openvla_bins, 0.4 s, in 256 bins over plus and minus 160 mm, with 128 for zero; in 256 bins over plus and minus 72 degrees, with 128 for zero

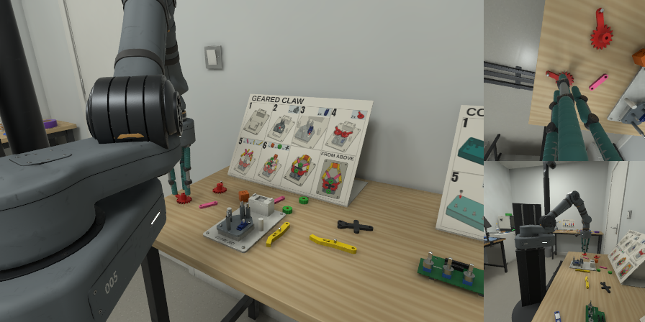R -172 79 859, 3 94 34, 93 -15 34, 29. Base. Camera 399, -4 -94 -34

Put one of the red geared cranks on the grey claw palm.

130 140 133 128 128 128 57 128 128 128
